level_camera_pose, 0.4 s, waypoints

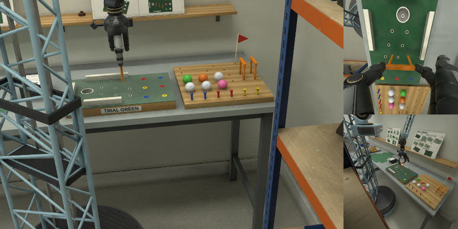R -235 668 1665, 1 100 0, -12 0 99, 72, tips 0 -50 176, 30 102 174, 0 46 178, -30 94 177. Base. Camera 832, -2 50 87, 100 3 0
R441667666501600500488500599072t500500500i500500500m500500500r500500500 B500500500

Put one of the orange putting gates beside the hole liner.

R421672661501600500488500599057t500516498i500506496m500477496
